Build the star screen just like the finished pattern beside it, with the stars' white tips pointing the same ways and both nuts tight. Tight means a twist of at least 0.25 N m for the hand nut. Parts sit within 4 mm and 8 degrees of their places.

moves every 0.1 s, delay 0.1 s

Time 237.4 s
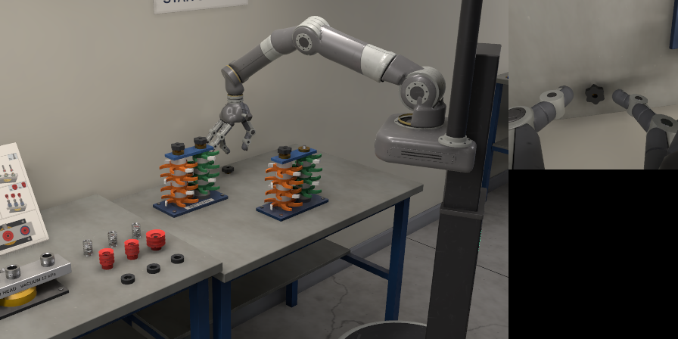C520 R482691830501600499416500445053t500461676i530625657m500537678r470624657e547575769

R482525521501490501500
R486518514501493502500
R491512508500495502500
R495506504
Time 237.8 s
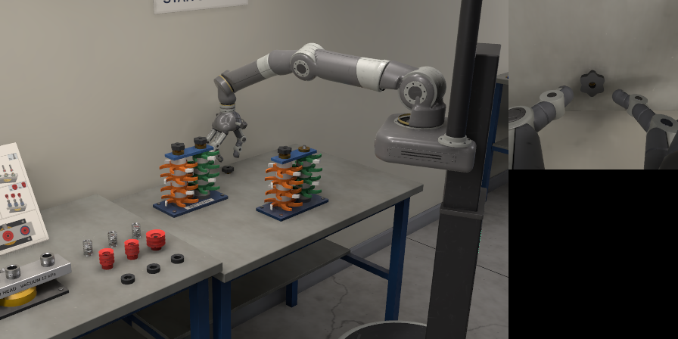C520 R476701838500600499424500435053t500461676i530625657m500537678r470624657e546598777

hold
hold
R500499499501500500500
hold
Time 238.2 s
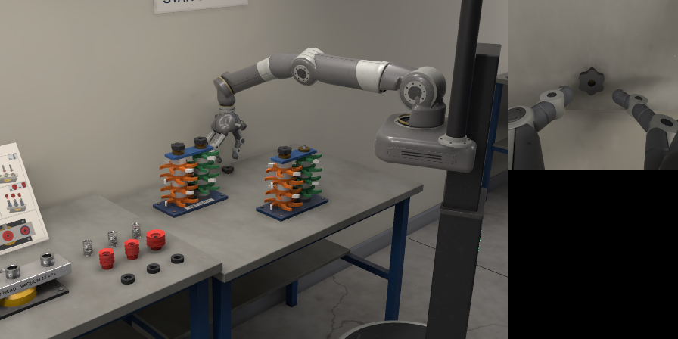C520 R475702839500600499425499434053t500461676i530625657m500537678r470624657e547602779

hold
R500509501
R500518501
R500523501
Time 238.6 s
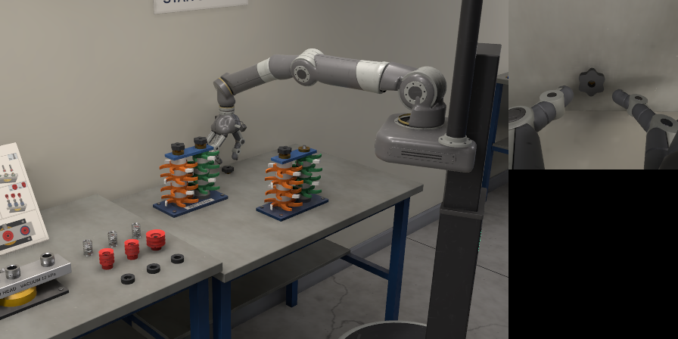C520 R475704839500600500425500434053t500461676i530625657m500537678r470624657e547602779

R499520501t500504500m500496500
R500515500t500505500m500495500
R500510500
R500505500t500505500m500495500
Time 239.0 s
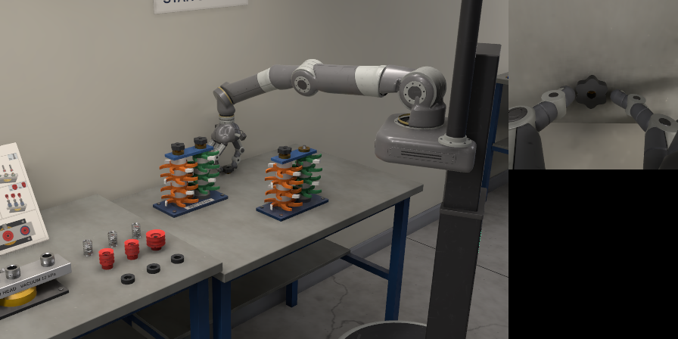C520 R475712839500600500425500434047t500464676i530625657m500533678r470624657e547611780

Rt500505500m500495500
Rt500505500
R500500500t500500501m500499500
Rt500506498i500497503m500490497r500498502
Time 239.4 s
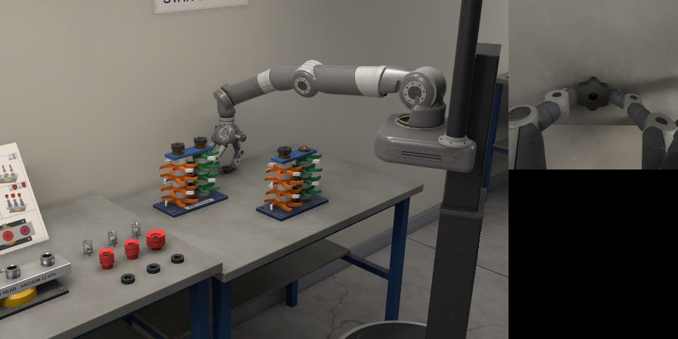C520 R475713839500600500425500434040t500467676i530625657m500530678r470624657e547612780

Rt500513496i500494505m500479493r500494505
Rt500520493i500493506m500471489r500493506
Ri500492506r500492506
Rt500519494i500492506m500471490r500492506
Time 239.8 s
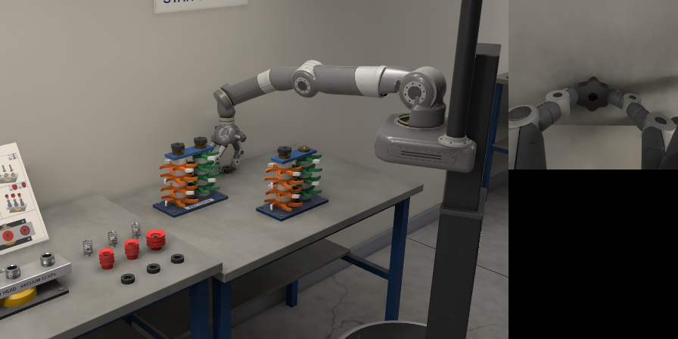C520 R475713839500600500425500434036t500469675i530619661m500528677r470619662e547612780

Ri500492506r500492506
R500499500i500492505r500492505
R500494500i500492505r500492505
R502489498i500492505m500471489r500492505
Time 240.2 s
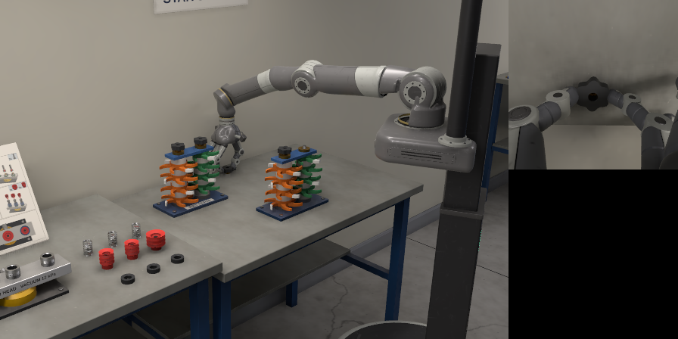C520 R475713839500600500425500434036t500469675i530609668m500528678r470609669e547612780

R506484492i500492505r500492505
R511482487500501500500i500492505r500492505e493453487
R514481483i500492504r500493504e495451483
R519482479500503500500
